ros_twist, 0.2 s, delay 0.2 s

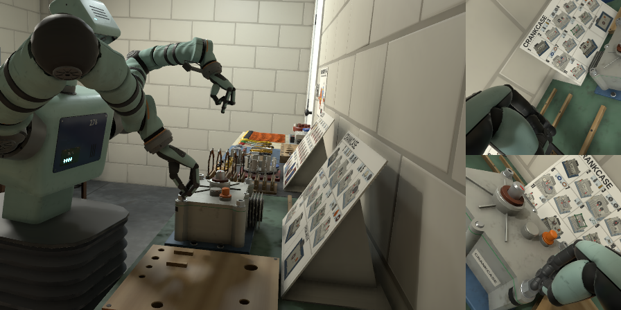R 400 -35 981, 1 1 -100, 95 33 1, 0, tips 12 48 97, 17 38 100, 3 43 102. L 362 359 1142, 0 0 -100, -98 20 0, 0, tips 18 -37 67, 14 -40 105, 5 -37 62. Camera 741 -872 1241, -26 95 -18, 96 28 6

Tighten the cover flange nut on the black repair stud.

right_twist: {linear: {x: -0.002, y: 0.001, z: 0.019}, angular: {x: 0.00, y: 0.00, z: 0.00}}
right_gripper: {position: 0.002}
right_thumb: {thumb_x: -0.001, thumb_y: -0.025, thumb_z: 0.004}
right_index: {index_x: 0.002, index_y: 0.019, index_z: 0.003}
right_middle: {middle_x: 0.000, middle_y: 0.017, middle_z: 0.002}
left_twist: {linear: {x: -0.002, y: -0.001, z: 0.001}, angular: {x: 0.00, y: 0.00, z: 0.00}}
left_gripper: {position: 0.000}
left_thumb: {thumb_x: 0.000, thumb_y: 0.000, thumb_z: 0.000}
left_index: {index_x: 0.000, index_y: 0.000, index_z: 0.000}
left_middle: {middle_x: 0.000, middle_y: 0.000, middle_z: 0.000}
